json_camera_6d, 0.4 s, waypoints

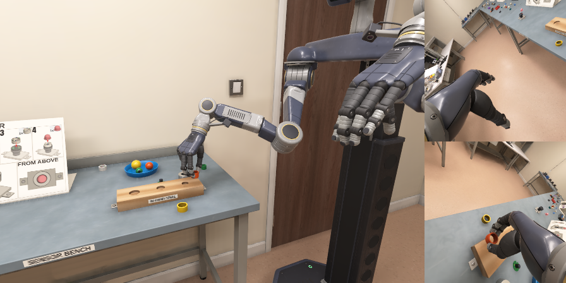R -64 108 841, 2 96 29, -57 25 -79, 21, tips 15 27 125, 24 63 126, 6 63 125, -10 43 56, -22 42 51. L 263 -17 407, 2 96 29, 93 -12 34, 96, tips 15 12 123, 21 -106 124, 4 -106 125, -13 -107 122, -28 -104 102. Base. Camera 439, -2 -96 -29
{"right": {"position": [-0.064, 0.108, 0.841], "rotation": [0.824, 0.143, -0.548, -0.566, 0.248, -0.786], "gripper": 0.021, "thumb": [0.015, 0.027, 0.125], "index": [0.024, 0.063, 0.126], "middle": [0.006, 0.063, 0.125], "ring": [-0.010, 0.043, 0.056], "little": [-0.022, 0.042, 0.051]}, "left": {"position": [0.263, -0.017, 0.407], "rotation": [-0.357, -0.265, 0.896, 0.934, -0.120, 0.337], "gripper": 0.096, "thumb": [0.015, 0.012, 0.123], "index": [0.021, -0.106, 0.124], "middle": [0.004, -0.106, 0.125], "ring": [-0.013, -0.107, 0.122], "little": [-0.028, -0.104, 0.102]}, "base": [0.000, 0.000, 0.000]}

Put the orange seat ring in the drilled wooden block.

{"right": {"position": [-0.152, 0.111, 0.838], "rotation": [0.839, 0.139, -0.526, -0.544, 0.252, -0.801], "gripper": 0.007, "thumb": [0.017, 0.042, 0.121], "index": [0.022, 0.055, 0.124], "middle": [0.006, 0.055, 0.122], "ring": [-0.010, 0.042, 0.056], "little": [-0.022, 0.042, 0.051]}, "left": {"position": [0.263, -0.017, 0.407], "rotation": [-0.357, -0.266, 0.895, 0.934, -0.121, 0.337], "gripper": 0.096, "thumb": [0.015, 0.012, 0.123], "index": [0.021, -0.106, 0.124], "middle": [0.004, -0.106, 0.125], "ring": [-0.013, -0.107, 0.122], "little": [-0.028, -0.104, 0.102]}, "base": [0.000, 0.000, 0.000]}
